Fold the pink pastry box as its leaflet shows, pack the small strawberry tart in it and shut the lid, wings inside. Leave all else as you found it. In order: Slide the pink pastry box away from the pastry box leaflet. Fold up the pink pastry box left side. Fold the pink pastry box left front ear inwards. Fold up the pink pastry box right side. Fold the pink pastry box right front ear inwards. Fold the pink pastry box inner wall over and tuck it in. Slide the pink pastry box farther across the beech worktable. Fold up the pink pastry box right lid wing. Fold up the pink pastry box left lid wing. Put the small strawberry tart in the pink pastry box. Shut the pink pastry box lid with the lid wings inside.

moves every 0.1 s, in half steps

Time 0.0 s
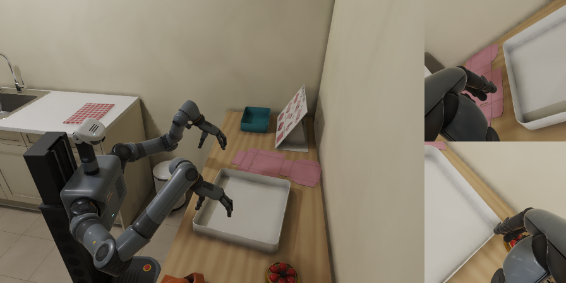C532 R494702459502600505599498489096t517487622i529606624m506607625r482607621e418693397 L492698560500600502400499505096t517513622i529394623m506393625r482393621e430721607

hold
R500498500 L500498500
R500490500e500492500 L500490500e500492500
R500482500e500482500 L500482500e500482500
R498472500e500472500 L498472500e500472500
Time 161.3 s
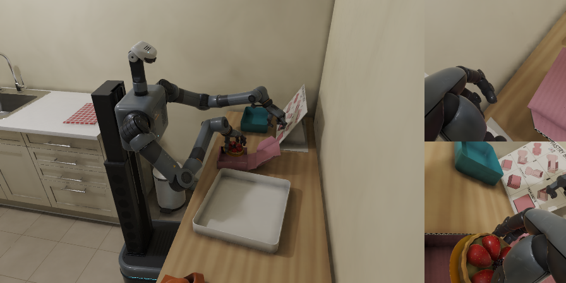C532 R518727599502600508576493564088t516493624i528596625m506599625r483601622e459707506 L583707619513599493419515557028t517485608i527423609m506456575r487460567e479688669

R501558494i502497500m499495500
R501556496i502497501m499495500
R500550498i502497501m499495500
R500538500i502497501m499495500
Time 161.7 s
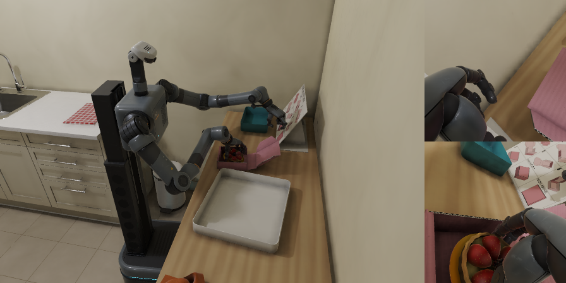C532 R519739598502600508576493565088t516493624i528597625m506599625r483601622e454710505 L583707619513599493419515557028t517485608i527423609m506456575r487460567e479688669

R500530500i502497500m499495500
R500522500i502497500m499495500
R500516500i502497500m499495500
R498510500i502497501m499495500
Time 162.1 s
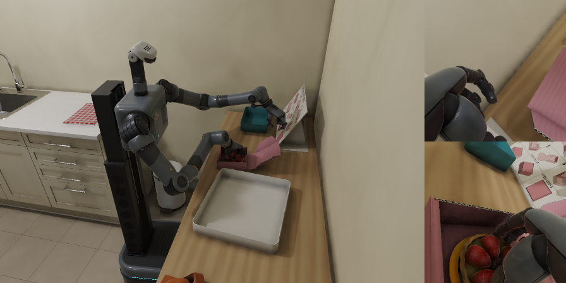C532 R519744598502600508576493565088t516493624i528596625m506599625r483601622e453712505 L583707619513599493419515557028t517485608i527423609m506456575r487460567e479688669

R498508500i502497501m499495500
Ri502497501m499495501
Ri502497501m499494501
Ri502496500m499494500
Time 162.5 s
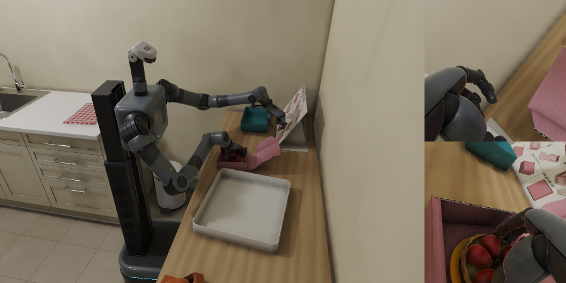C532 R519745599502600508576494565088t516493624i528597625m506599625r483601622e453712505 L583707619513599493419515557028t517485608i527423609m506456575r487460567e479688669

Rt501507502i502496501m499494500
Ri502497501m499494500
R498504500t501504501i501498500m499497500
Rt499500500i500500499m500500501
Rt500499500i500501500m500501500r500501500
R500502498t500499499i500502500m500502500r500502500
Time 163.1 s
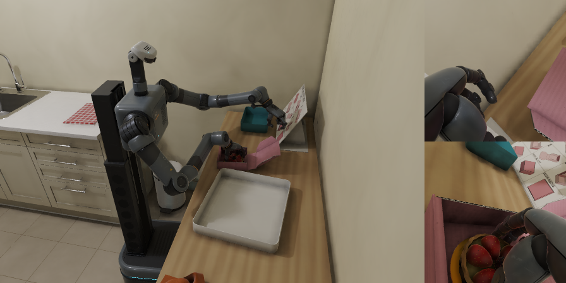C532 R518745599502600508576494565091t515492623i528598625m506600625r483601622e453712505 L583707619513599493419515557028t517485608i527423609m506456575r487460567e479688669

Rt500498500i500502501m500502500r500503500
Rt500497499i500502500m500503500r500504500
Rt501491496i501510496m500509497r499509497
Rt501491496i501510495m500510496r499507497
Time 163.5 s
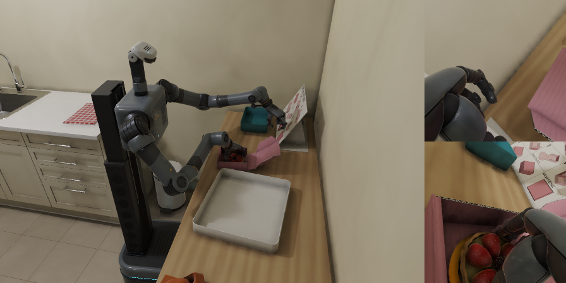C532 R519745599502600508576493565096t516488622i529602625m506605625r482606621e452712505 L583707619513599493419515557028t517485608i527423609m506456575r487460567e479688669

Rt501494497i501512494m500507497
Rt501498500i501508496m500502500
Ri500503498
hold
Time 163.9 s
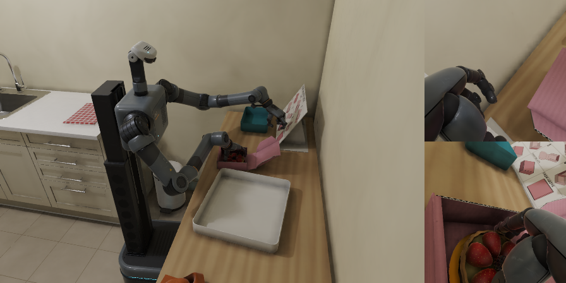C532 R519745598502600508576493565096t517482620i529609622m506612623r482611619e452712505 L583707619513599493419515557028t517485608i527423609m506456575r487460567e479688669

Rt500501500m500499500
Ri500503498
Ri500504497
R500482500i501505496
R500450502
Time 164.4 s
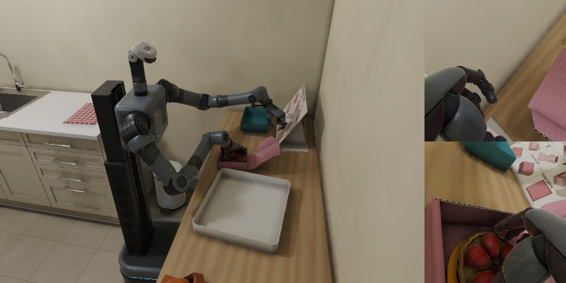C532 R519743598502600508576493565096t517483620i530610621m506611623r482611619e453712505 L583707619513599493419515557028t517485608i527423609m506456575r487460567e479688669

R499420504i500502498
R499400504i500500501
R505398497500502502500
R510412488500504500500i500498501e535470500
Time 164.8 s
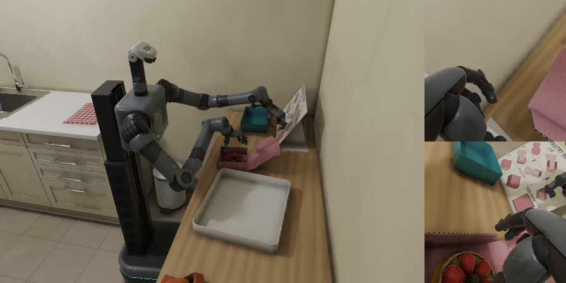C532 R519722598502600508577493564096t517483620i530611621m506611623r482611619e459707506 L583707619513599493419515557028t517485608i527423609m506456575r487460567e479688669

R519432475500506498500
R532450461500510498500
R545466445503516496500
R558480429503520494500
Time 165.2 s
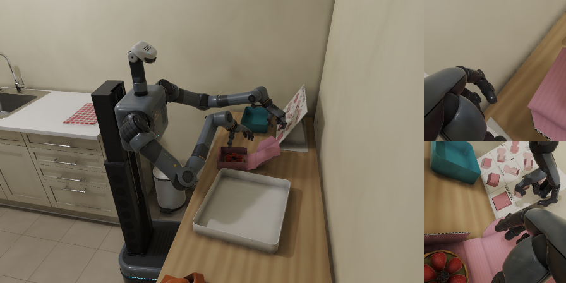C532 R527712589505599509582491556096t517483620i530610621m506611623r482611619e462703503 L583707619513599493419515557028t517485608i527423609m506456575r487460567e479688669

R570488419503522494500
R577492414505524495500
R579492415505524493500
R578490419503524492500
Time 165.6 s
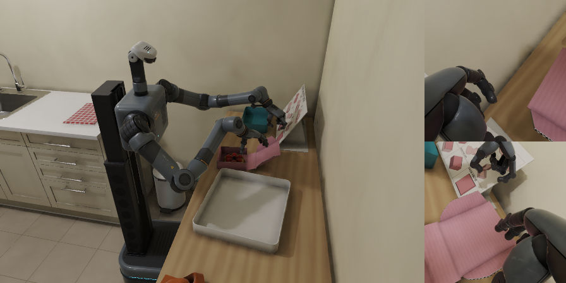C532 R544711571511599511590485541096t517483620i530610621m506611623r482611619e461701497 L583707619513599493419515557028t517485608i527423609m506456575r487460567e479688669

R582492432503520494500
R589496447501514496500
R592502466501510496500
R588506484
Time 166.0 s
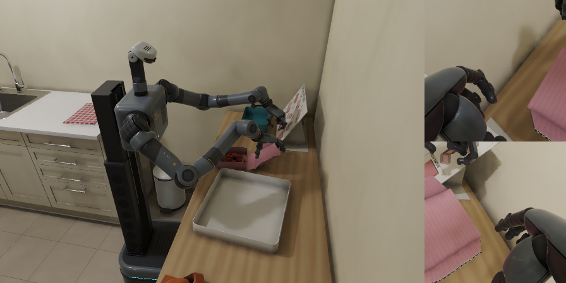C532 R564710561514598511593483531096t517483620i530610621m506611623r482611619e466697498 L583707619513599493419515557028t517485608i527423609m506456575r487460567e479688669

R578508498
R563506501
R540504503
R518502501
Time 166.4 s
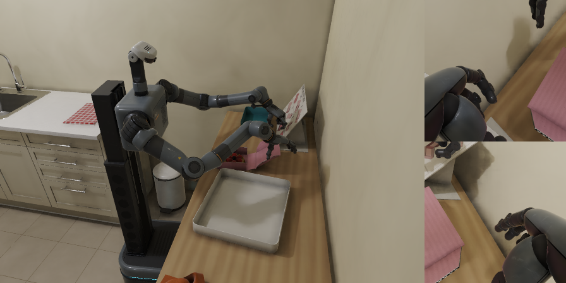C532 R575711561514598511593483531096t517483620i530610621m506611623r482611619e472691504 L583707619513599493419515557028t517485608i527423609m506456575r487460567e479688669

hold
R498500502
hold
hold
hold
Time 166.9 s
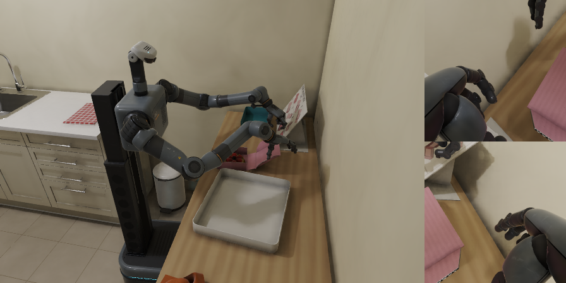C532 R575712561515598511593482531096t517483620i530610621m506611623r482611619e473691504 L583707619513599493419515557028t517485608i527423609m506456575r487460567e479688669

R500500502
hold
hold
R500500500
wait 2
Lt500501503i500497505m500500504r500500501
Lt500508511i501488513m500497521r500501513
Lt500519514i502478514m500475541r500489539
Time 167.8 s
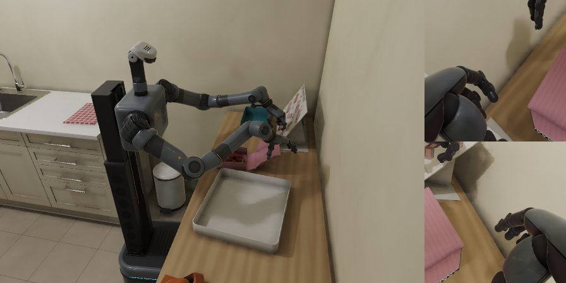C532 R575712561515598511593482531096t517483620i530610621m506611623r482611619e473691504 L583707619513599493419515557038t517490616i527414620m506456590r487462576e479688669

Lt500525509i502477507m500451542r497453552
Lm500443526r495436538
Lm500467509r496454515
Li500498500m500482500r498479499
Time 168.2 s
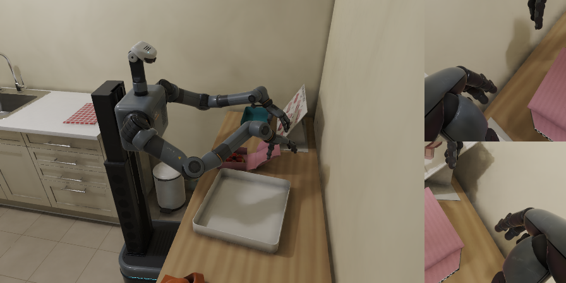C532 R575712561515598511593482531096t517483620i530610621m506611623r482611619e473691504 L583707619513599493419515557096t517511622i529395623m506399626r483402623e479688669

Lt500502500m500493499r499489497
Lr499492498
hold
Rt500501501i500499501
Rt500502502i500497502m500498501r500499501
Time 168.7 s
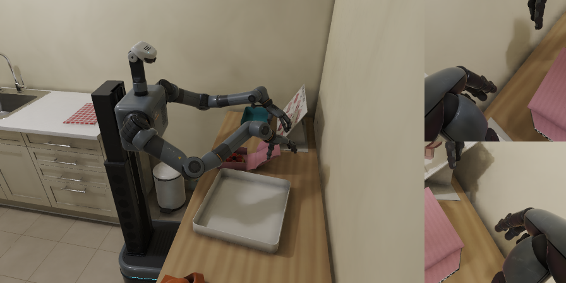C532 R575712561515598511593482531096t517483620i530610621m506611623r482611619e473691504 L583707619513599493419515557096t517513622i529394623m506393625r482393621e479688669

Rt500504502i500496502m500497502r500497502
Rm500496502
Rr500497501
hold
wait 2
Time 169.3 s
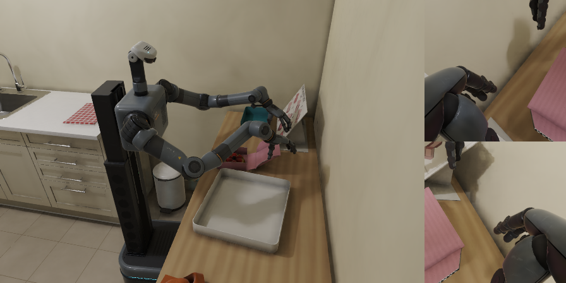C532 R575712561515598511593482531096t517487622i529606623m506607625r482607621e473691504 L583707619513599493419515557096t517513622i529394623m506393625r482393621e479688669

hold
R501524514t500505502i499490502m500495500r501494500 L497524485t500489502i500505502m500505500r500505500
R503548527t500510502i499485502m500490500r501488500 L493548470498498500500t500483502i499510502m500510500r501511500
R504556525t500512502i499485501m500488500r501487500 L493556472t500484501i499511501m500512500r501512500
R501544516t500512501i499489500m500488500r501487500 L495548483t500489500i499511500m500512500r501512500
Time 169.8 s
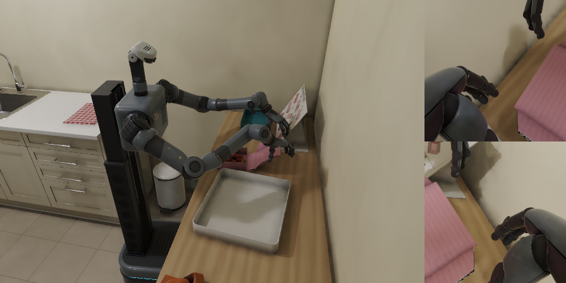C532 R576720565515598511593482531084t517495624i528592625m506597625r483596621e472693508 L582714614513599492419515556078t517498624i528404625m506403625r483403621e478692667

R499526506i499490500m500488500r501487500 L497528493t500495500i499509499m500512500r501512500
Ri500496500m500488500r501494500 L498508498t500494500i499510500m500511500r501511500
Rt499504498i500497500m500495500r500495500 Lt500492500i500499500m500500499r500503500
Rt499507499i500498500m500496500 Lt501481498i500504500m500500499r500501500
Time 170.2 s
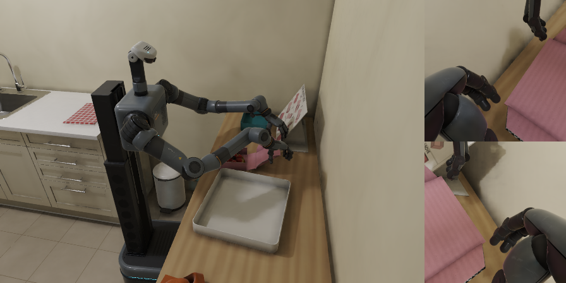C532 R576723566515598511593482531063t517504624i527584625m506584625r484585621e471694508 L582718613513599492419515556058t517489624i527414625m506415625r484416621e477693666

Rt500501500 Lt500499500m500503500r500502500
Rt501512500i499490499m500494499 Li500504500
Rt500502500i500499500m500499500 Li500502500
R501498508t500507500i500498500m500499500 L500500490
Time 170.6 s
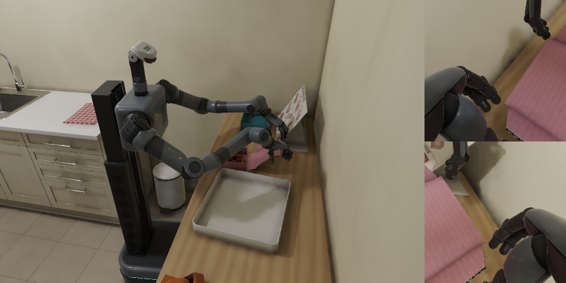C532 R576723566515598511593482531049t517513624i526577625m506580624r484583621e471694508 L582718613513599492419515556053t517487624i527417625m506417625r484418621e477693666

R504496523500502502500t500498499i500505500m500502500 L501500472502500498500i500501500
R502492533t500499500 L499496463
R497486530 L494490468
R493484529t500499500 L489488474
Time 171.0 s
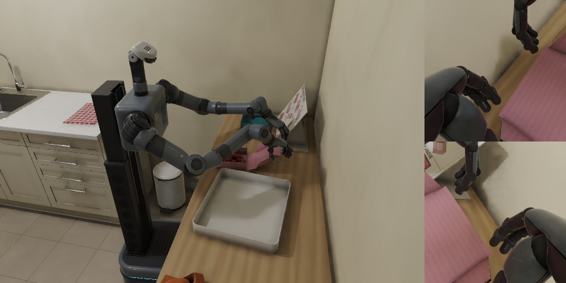C532 R576721572514598511594483531054t516511624i527582625m506582624r484583621e473693512 L581717607514599493419515556055t516489624i527418625m506418625r484418621e478694664

R493486527t501500500 L486488475
R492488523 L486488479
R487488518 L484486485
R477484514t502502500 L477484492500502500500t502498500
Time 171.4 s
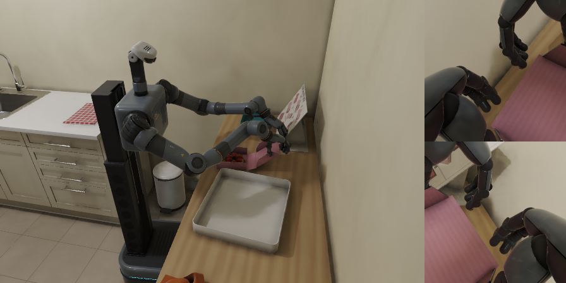C532 R575719576514598511594483531056t515510623i527582625m506582624r484583621e474693514 L579715604514599493419515556056t515490624i527418625m506418625r484418621e478694664

R468480510500496500500t503502500 L466480496500506500500t503497500
R455478510500488500500t504503500e489508474 L456478498498512502500t504497500
R447478511502482500500 L447480501498518502500t504497500
R443480512502474498500t504503500 L441482499498526498500t504497500
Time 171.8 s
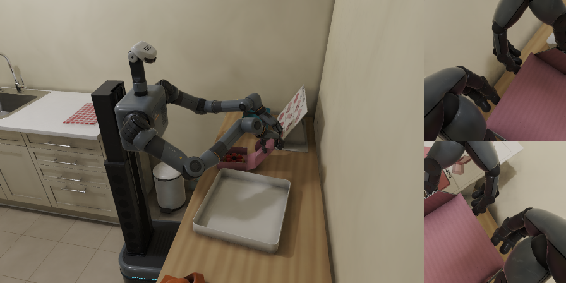C532 R566714578514598512591483538056t515510623i527582625m506582624r484583621e471695509 L570710603513599492424516563056t515490623i527418625m506418625r484418621e474695669

R438484515505464493500t504503500 L437486499495534495500t504496500
R434488514510464488500i500499500 L435490502487536492500t504496500
R431492510515472482500t504503500 L434494506482528487500t504496500
R444496508513482486500t503504500 L446496504484518487500
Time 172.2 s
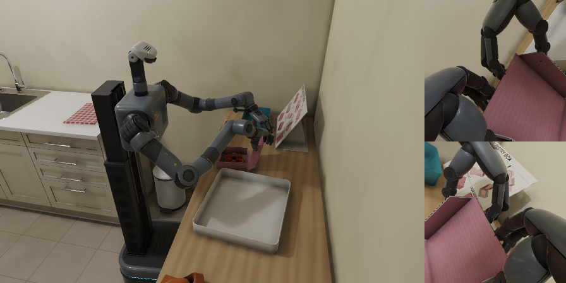C532 R552711581519596522578472556056t517510623i527583625m506582624r484583621e463701500 L556708604518597481442526577056t517490623i527418625m506418625r484418621e464697677

R471500505507492493500 L473498501491508494500t503495500
Rt502505500
Ri500498500 L504504499
Rt502506501 Lt502494500
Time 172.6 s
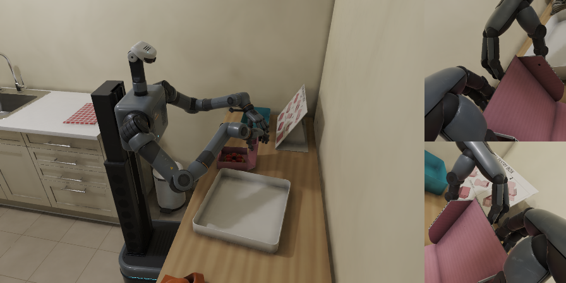C532 R549711581521594526575467558056t517510623i527583625m506582624r484583621e460703499 L553708605519595477445530578056t518490623i527418625m506418625r484418621e461698679

hold
Lt502494500
Rt502506500 Lt502493500
Rt500504500r500496500
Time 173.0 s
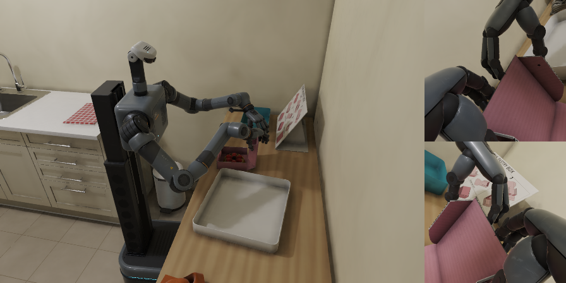C532 R549711581521594526575468558055t517510624i527582625m506582624r484583621e460703499 L552708605519595477445530578055t518490623i527418625m506418625r484418621e461698679

R489504504500498498500t500506499i500496500m500498500r501494500 L490504498498502500500
R457510511503490496500t500509499i500495500 L459510501494514497500t501493500
R428518515505484495500t501508499 L432518504492522497500
R419528518505480495500t502506500m500499500r500498500 L424528506492522497500
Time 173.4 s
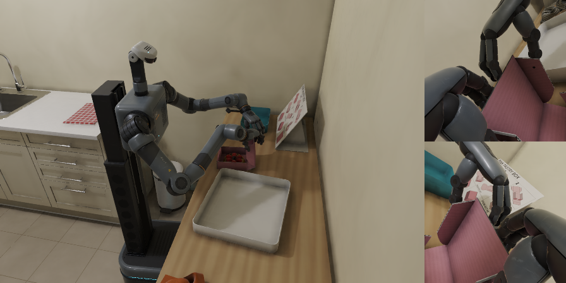C532 R541713583522593528571465562052t515512623i527580625m506580624r485577621e455706496 L545710606518594473453533582054t517488623i527418625m506418625r484418621e455700682

R426536515505480497500t503504500i500499500 L430538507494520497500
R441544512504482499500t503502500 L442546506494518499500
R456544508504486499500i500501500m500501500 L458544505496514499500
R475528506t502502500 L477526502t502495500
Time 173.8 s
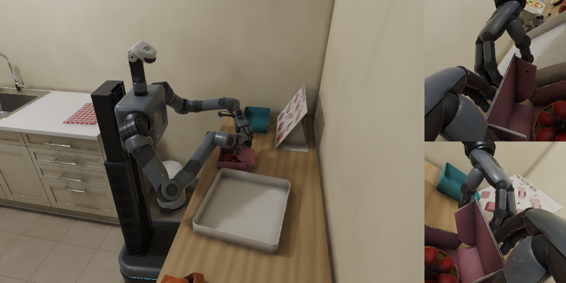C532 R528721585520592534562461569054t516510623i527580625m506580624r485576621e446710491 L532718608517593467464536586053t517488624i527418625m506418625r484418621e444702685

hold
Rt502502500 Lt501496500
hold
R496504499500498500500t501502500 L496502501
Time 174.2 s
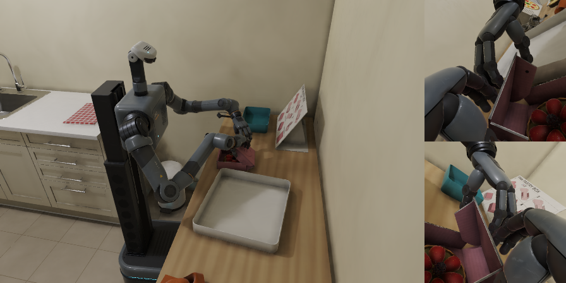C532 R527722585520592534561461569055t516509623i527580625m506581624r485576621e445711491 L531719608516593467465536586053t517488624i527418625m506418625r484418621e443703685

R483508491498496502500 L484508507500502502500
R470516486495496503500 L473514513504504503500t501496500
R465526492490496508500 L467524512513504504500t501497500
R466534498483496513500 L468530508521504508500t500501500
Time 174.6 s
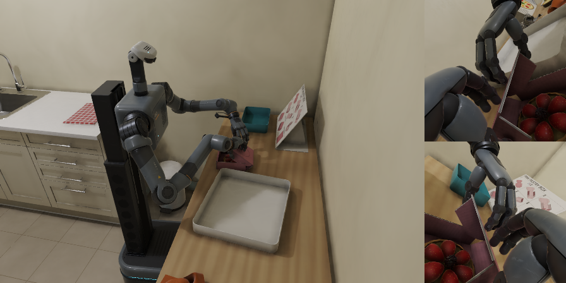C532 R521725583516594531560465572054t517511623i527582625m506581624r485576621e442710488 L526722610514595471466532588050t518484624i527417625m506418625r484418621e440702687

R471530503477496516500i500501500m500502500r499506500 L473526505526502511500t499503500
R475524504472498519500 L475522502528500511500t499504500i500501500
R479520506472500519500m500501500 L478520500530500512500
R483518505477500516500i500499500 L480518498528500511500
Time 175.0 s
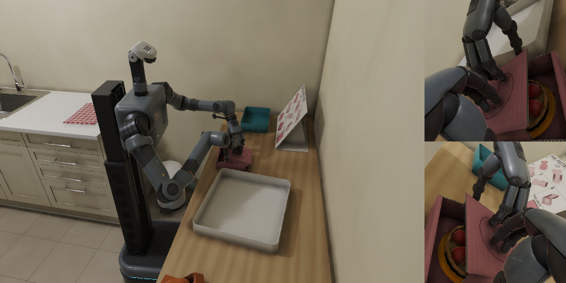C532 R515731583503599514562487578055t517511623i527583625m506582624r484581621e448708490 L520727611506599491465511593054t517488624i527417625m506418625r484418621e442698690

R489510502486500510500 L488510500
Li500502500
hold
Li500503499
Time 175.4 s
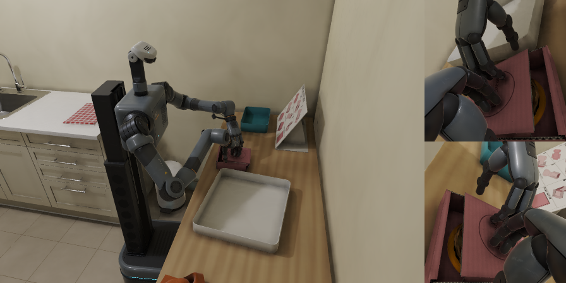C532 R513732583499600507562495578055t517511623i527582625m506582624r484582621e450707491 L519728611503600497464504593054t517488624i527417625m506418625r484418621e444697690

R492500501498504502500t500496500i500504500m500504500r500504500 L502492498502500500500
R467502500493518507500t500491500i501509500m500509500r499510500 L511464494506496503500
R451504503490532508500t500489500i501512500m500511500r499511500 L525442486509488506500i500499500
R460504509493536507500i501510499 L547450476514476511500i500498501
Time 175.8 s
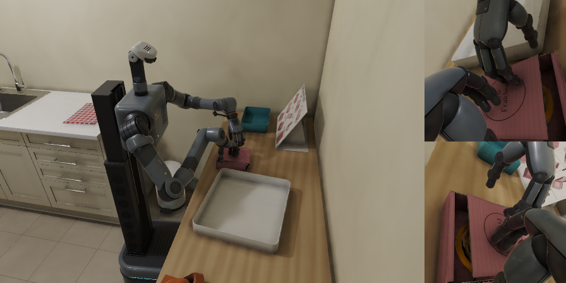C532 R507732583496600504572500570071t517503623i528591625m506590624r483591621e448709493 L521722610501600501461499592053t517488624i527420624m506418625r484418621e450695689

R479502516495534503500i501507499 L567470467521466516500
R489502518498532502500i500503500 L584482461527460519500
R491502519500532502500i500499500r500501500 L591490458529458521500
R489500518500532502500i500497501m500501501 L582496460527460519500
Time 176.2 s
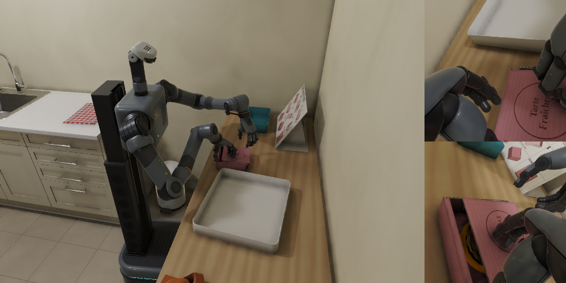C532 R504732587495600503587502549079t517499623i528597624m506593624r483594621e447713499 L538717602484597518439476575054t517488624i527418625m506418625r484418621e473690675

R487500518498532502500i500497500 L565506467522466514500
R486500520498530502500 L539534477515478507500
R486504520501528496500i500499500 L519560485508488503500
R490510512505518485500 L507566495
